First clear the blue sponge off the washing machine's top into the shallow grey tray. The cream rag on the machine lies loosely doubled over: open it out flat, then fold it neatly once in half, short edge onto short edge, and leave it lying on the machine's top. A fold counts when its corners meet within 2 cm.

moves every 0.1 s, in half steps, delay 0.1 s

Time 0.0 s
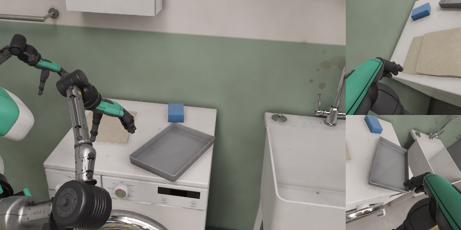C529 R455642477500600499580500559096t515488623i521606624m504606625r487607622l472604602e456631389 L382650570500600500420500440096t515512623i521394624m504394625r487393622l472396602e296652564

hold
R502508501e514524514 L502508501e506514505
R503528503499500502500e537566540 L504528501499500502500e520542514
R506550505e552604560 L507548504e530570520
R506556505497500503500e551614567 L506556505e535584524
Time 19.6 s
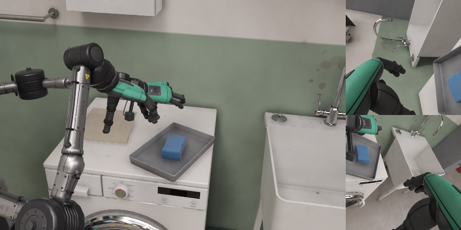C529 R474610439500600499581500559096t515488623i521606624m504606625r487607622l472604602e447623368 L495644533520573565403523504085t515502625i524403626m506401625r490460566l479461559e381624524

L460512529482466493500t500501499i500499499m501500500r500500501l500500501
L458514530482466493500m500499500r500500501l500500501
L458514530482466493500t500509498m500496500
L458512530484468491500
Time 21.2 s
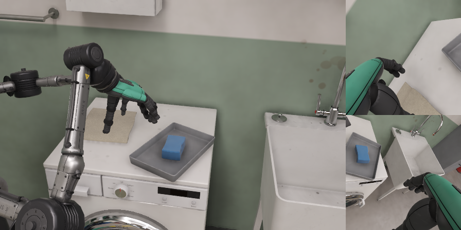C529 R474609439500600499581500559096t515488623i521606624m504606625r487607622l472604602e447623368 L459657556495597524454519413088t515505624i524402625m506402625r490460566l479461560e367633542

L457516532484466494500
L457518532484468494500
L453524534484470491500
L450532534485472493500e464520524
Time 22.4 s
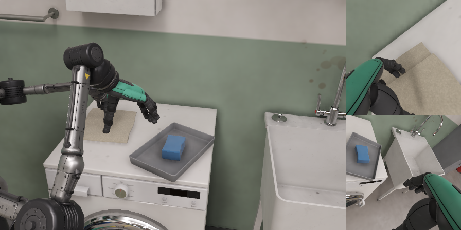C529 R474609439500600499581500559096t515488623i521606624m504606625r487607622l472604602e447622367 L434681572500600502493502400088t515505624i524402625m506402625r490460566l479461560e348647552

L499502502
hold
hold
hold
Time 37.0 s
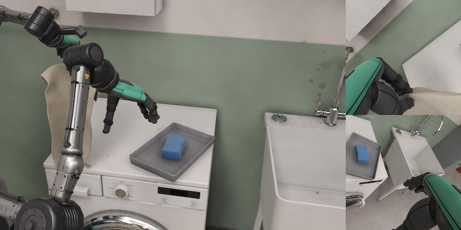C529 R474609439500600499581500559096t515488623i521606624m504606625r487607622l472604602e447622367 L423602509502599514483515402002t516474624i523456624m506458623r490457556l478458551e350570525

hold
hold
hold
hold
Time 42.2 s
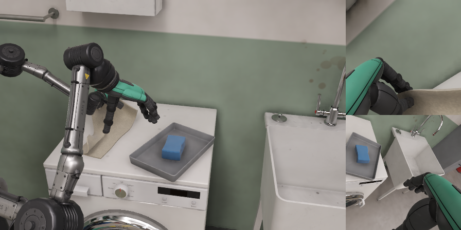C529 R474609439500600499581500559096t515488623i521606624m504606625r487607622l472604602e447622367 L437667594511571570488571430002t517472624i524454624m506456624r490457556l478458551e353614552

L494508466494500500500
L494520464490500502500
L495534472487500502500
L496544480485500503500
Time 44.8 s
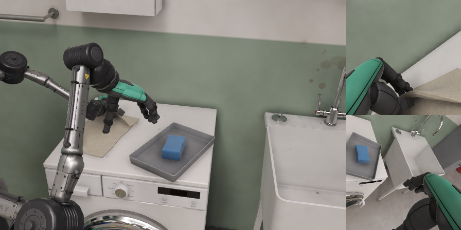C529 R474609439500600499581500559096t515488623i521606624m504606625r487607622l472604602e447622367 L437685593508585552486553416002t516472624i523455624m506456624r490457556l478458551e353622553

L506498539
L506500534497500500500
L503498521
hold
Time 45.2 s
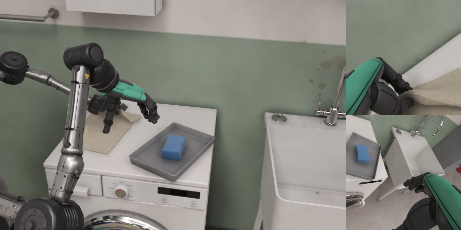C529 R474609439500600499581500559096t515488623i521606624m504606625r487607622l472604602e447622367 L439685601508586550485550415002t516472624i523455624m506456624r490457556l478458551e353622553

hold
hold
hold
hold
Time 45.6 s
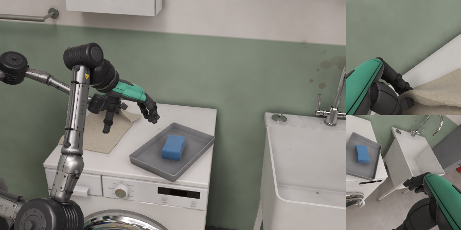C529 R474609439500600499581500559096t515488623i521606624m504606625r487607622l472604602e447622367 L438685601508586550486551415002t516472624i523455624m506456624r490457556l478458551e353622553

hold
L500500497
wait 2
L500500500
hold
Rt505503501i500503499
Rt534524502i501513494m500508499r500503499
Rt557554489i503522488m500522494r499512496l498504497
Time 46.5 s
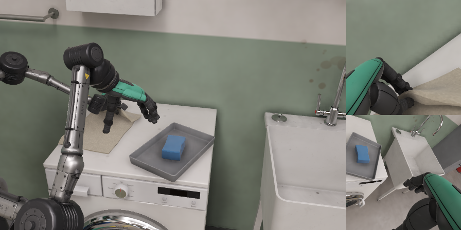C529 R474609439500600499581500559096t516488623i521606624m504606625r487607622l472604602e447622367 L439685600508586550486551415002t516472624i523455624m506456624r490457556l478458551e353622553

Rt554580469i505532477m500535486r497525488l494507495
Rt517589453i505526479m500532484r496528483l491513489
Rt486568461i503515486m501522486l490516486
Ri501505494m501513489r498510492l493511489
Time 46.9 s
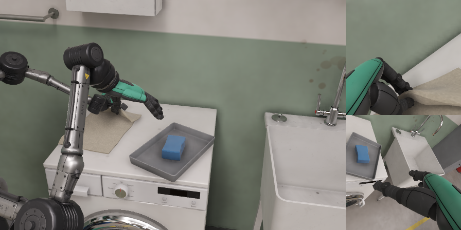C529 R474609439500600499581500559047t578579588i526639603m504644611r484634608l466612597e447622367 L439685600508586550486551415002t516472624i523455624m506456624r490457556l478458551e353622553

Rt488510496i499498501m500506495
Rt495495506i493479516m499481512r500492506l499501499
Rt493480512i490447525m499431520r502455518l502480511
Rt483466511i493424519m501400489r505413499l510440508
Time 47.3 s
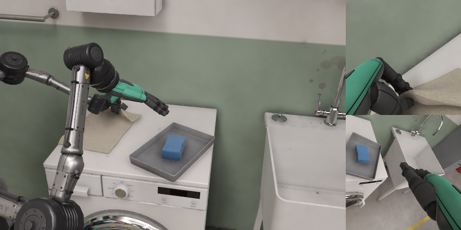C529 R474609439500600499581500559026t559600578i524633608m504649608r483638605l461618591e447622367 L439685600508586550486551415002t516472624i523455624m506456624r490457556l478458551e353622553

Rt472457501i498434505m502419459r506414462l516424480
Rt471462493i500462497m503459452r505447446l512445460
Rt479474493l509479461
Rt490488497i500497499
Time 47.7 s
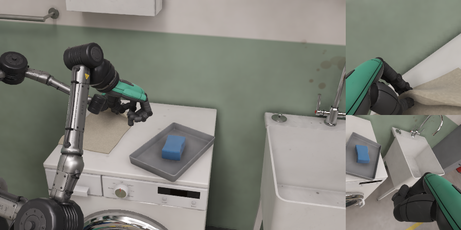C529 R474609439500600499581500559000t533557585i517551625m506546584r489541580l474541579e447622367 L439685600508586550486551415002t516472624i523455624m506456624r490457556l478458551e353622553

hold
R495506509501498498500t498499498m500500499r500500499l500500498
R485518524503496497500t498499498e497500495
R471532544505492497500e493498489
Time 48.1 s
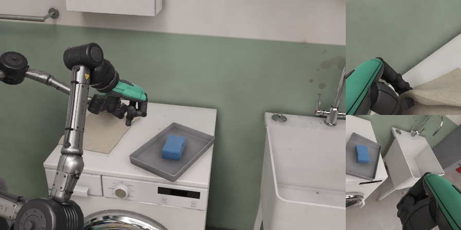C529 R473610440501600500580499560000t522545581i517548625m506544575r490540566l477539560e447623367 L439685600508586550486551415002t516472624i523455624m506456624r490457556l478458551e353622553

R461544561507488495500
R456554573508486494500
R454558576508486494500
R452558578510486495500
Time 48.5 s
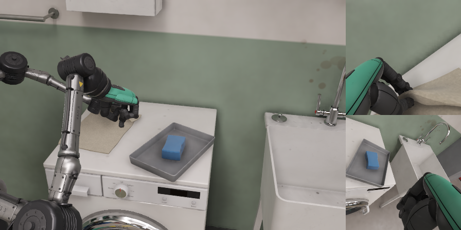C529 R467619451504600504575495565000t521544580i517548625m506544574r490540566l477539560e447624367 L438685600508586550486551415002t516472624i523455624m506456624r490457556l478458551e353622553

R452558578511486493500
R452558578509484492500
R452558578509484492500
R452560578510486495500
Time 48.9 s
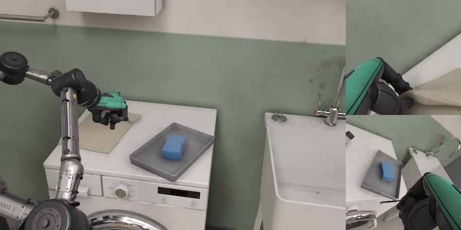C529 R457631467508599510568487573000t521544580i517548625m506544574r490540566l477539560e449629372 L439685600508586550486551415002t516472624i523455624m506456624r490457556l478458551e353622553

R452560578510486495500
R452560578509486492500
R452560578509486492500
R452560578509486492500
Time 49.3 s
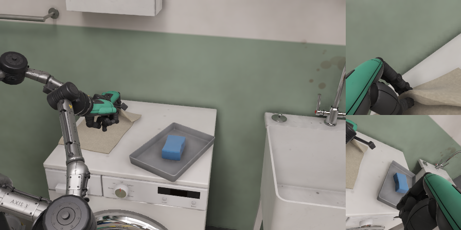C529 R447645486512598518558478579000t521544580i517548625m506544574r490540566l477539560e452638385 L439685600508586550486551415002t516472624i523455624m506456624r490457556l478458551e353622553

R452560578509484492500
R452558578509486492500
R454558576508486494500
R456560573508488494500
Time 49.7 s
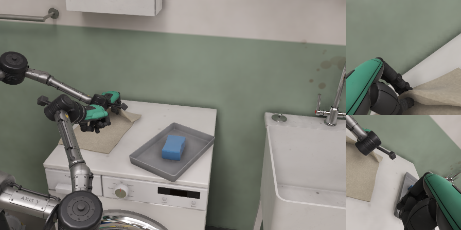C529 R438655500514596525549472583000t521544580i517548625m506544574r490540566l477539560e452645395 L439685600508586550486551415002t516472624i523455624m506456624r490457556l478458551e353622553

R459558570507490495500
R463558565505492497500
R465554560
R468554557503498497500e481526550
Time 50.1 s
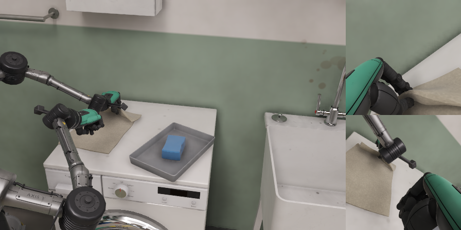C529 R428669517514594530541467585000t521544580i517548625m506544574r490540566l477539560e448655409 L439685600508586550486551415002t516472624i523455624m506456624r490457556l478458551e353622553

R469552555e483522548
R469550552
R471550549
R474546546
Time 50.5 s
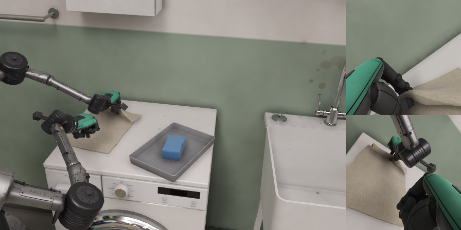C529 R423678527515594531540466585000t521544580i517548625m506544574r490540566l477539560e445659417 L439685600508586550485551415002t516472624i523455624m506456624r490457556l478458551e353622553

R478538539
R484526525
hold
R499502502
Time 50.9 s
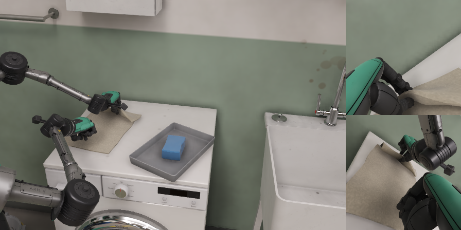C529 R418686535515594531540466585000t521544580i517548625m506544574r490540566l477539560e440663425 L438685600508586550486551415002t516472624i523455624m506456624r490457556l478458551e353622553

hold
hold
R500502500
R500506500
R500508500
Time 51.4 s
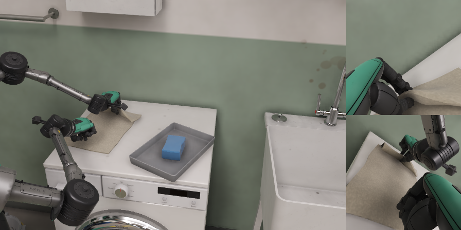C529 R418686535515594531540465585000t521544580i517548625m506544574r490540566l477539560e440663424 L438685600508586550486551415002t516472624i523455624m506456624r490457556l478458551e353622553

R500508500
R500510500
R500510500
R501510498
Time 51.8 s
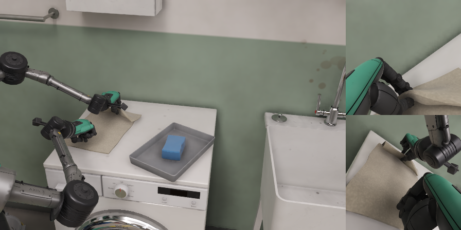C529 R418688535515594531540465585000t521544580i517548625m506544574r490540566l477539560e440664424 L439685600508586550486551415002t516472624i523455624m506456624r490457556l478458551e353622553

R501510498
R500510500
R500510500
R498512499
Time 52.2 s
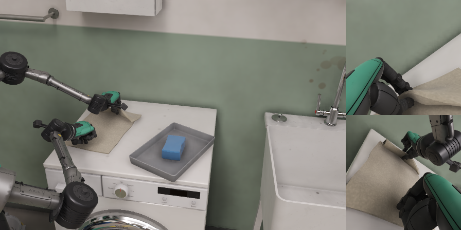C529 R418690535515594531540465585000t521544580i517548625m506544574r490540566l477539560e439664424 L438685600508586550486551415002t516472624i523455624m506456624r490457556l478458551e353622553

R500500500
hold
hold
hold
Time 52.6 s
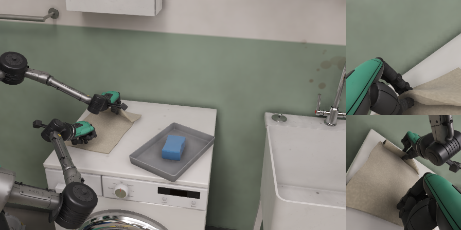C529 R418690535515594531540465585000t521544580i517548625m506544574r490540566l477539560e439665424 L438685600508586550486551415002t516472624i523455624m506456624r490457556l478458551e353622553

hold
hold
R501500496 L500496503
R502500488 L500492503
R506502484 L500488503
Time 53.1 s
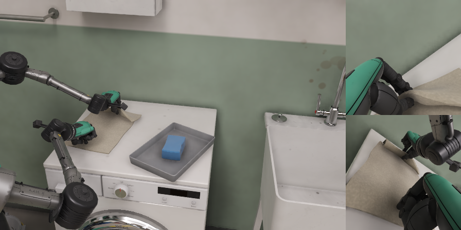C529 R418690534515594531540465585000t521544580i517548625m506544574r490540566l477539560e439665423 L439685601508586550486551415002t516472624i523455624m506456624r490457556l478458551e353622553

R507502482 L500488503
R507502480 L502488504
R508502478 L500490506
R508502478i500498499 L502492507497500500500
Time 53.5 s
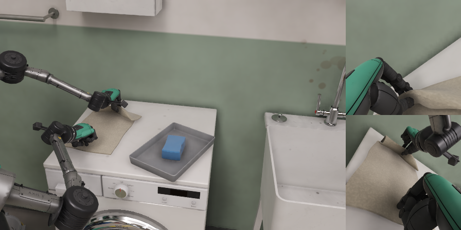C529 R419690531515594531540465585000t521544580i517549625m506544574r490540566l477539560e440665420 L439683601508586550486551415002t516472624i524454624m506456624r490457556l478458551e353622553

R508502478 L501496508494500500500
R507502477i500497499 L502498510494500500500
R508502478i500496499 L502498510494500500500
R507502480 L502500507
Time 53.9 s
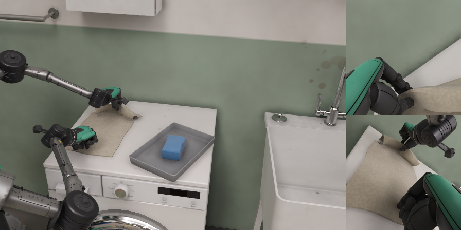C529 R421690526515594531540465585000t521544580i517549625m506544574r490540566l477539560e442665415 L439682603508588547485548413002t516472624i523455624m506456624r490457556l478458551e352621554

R506502481 L502500507496500502500
R506502484i500497498 L501500508496500502500
R504502485
L499500504
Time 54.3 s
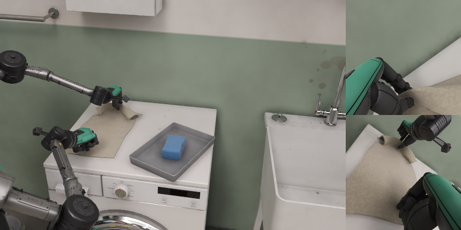C529 R422690523515594531540465585000t521544580i517548624m506544574r490540566l477539560e442665411 L439682605507589544485545412002t516473624i523455624m506456623r490457556l478458551e352621554

R501502496i501494498
Ri501493498
Ri501491497
Ri501493497
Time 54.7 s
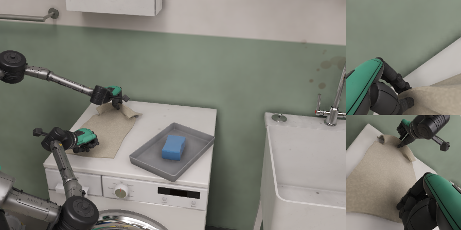C529 R422690522515594531540465585000t521544580i517546624m506544574r490540566l477539560e443665410 L439682605507589544485545412002t516473624i523455624m506457623r490457556l478458551e352621554

hold
R500502497 L500502500494500500500
R500502494i501495498 L500508497487500502500
R498502493i501494497 L500512497482500503500
